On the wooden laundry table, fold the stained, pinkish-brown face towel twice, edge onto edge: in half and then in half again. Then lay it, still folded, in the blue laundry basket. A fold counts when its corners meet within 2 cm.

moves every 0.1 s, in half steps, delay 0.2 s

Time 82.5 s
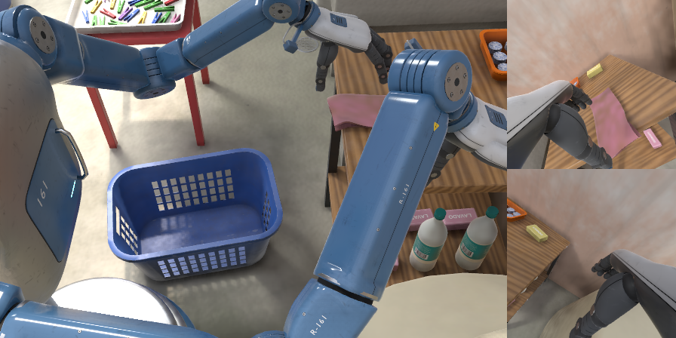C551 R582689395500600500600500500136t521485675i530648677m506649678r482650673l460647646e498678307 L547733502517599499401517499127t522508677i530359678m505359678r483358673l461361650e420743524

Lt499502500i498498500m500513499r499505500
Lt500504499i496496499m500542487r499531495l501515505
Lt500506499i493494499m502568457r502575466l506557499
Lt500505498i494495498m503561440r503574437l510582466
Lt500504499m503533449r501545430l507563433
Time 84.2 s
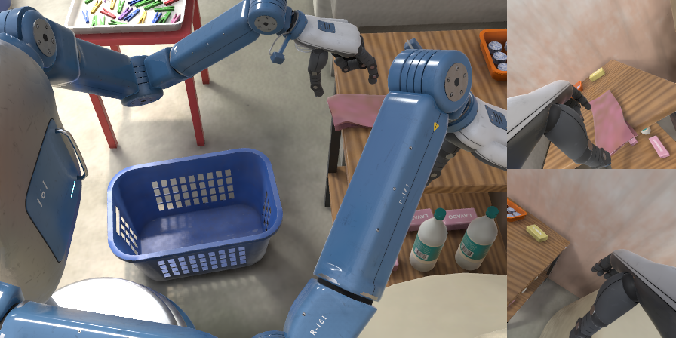C551 R582689395500600500600500500136t521485675i530648677m506649678r482650673l460647646e498678307 L544734500528596500404528499073t522501676i521375678m508438606r486443594l469445584e412748522

L483510492500500485500t500489500i500511500
L483510492500498485500t500489500i500511500
L483510492500498485500t500489500i500511500
L483510492500498485500t500489500i500504500
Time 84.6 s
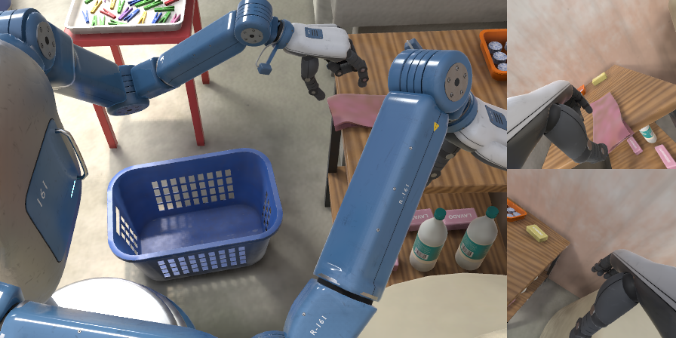C551 R582689395500600500600500500136t521485675i530648677m506649678r482650673l460647646e498678307 L541735499538593500407538499053t522487677i521389678m508438606r486443594l469445584e402753518

L483510492500500485500t500490500i500504500
L485512492502500485500t500490500i500504500
L486514494502498485500t500499500m500500499
L483514492500498485500t500492499i501513498m500500496r500499497l501499498
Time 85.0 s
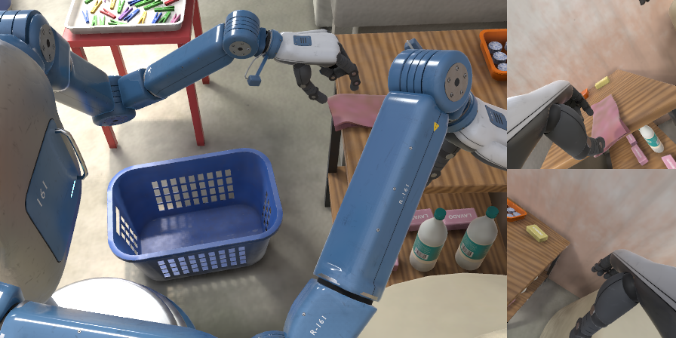C551 R582689395500600500600500500136t521485675i530648677m506649678r482650673l460647646e498678307 L539737498547588501412547498036t522474677i522396678m509438606r486443594l469445584e393757514

L483518492500498485500t500499500i500501500m500499500r500499500l501500500
L486520494500498485500t500497500i500501500m500500501
L488520493500498485500i499495501m500500503r500500501
L488518493500498485500l500500501
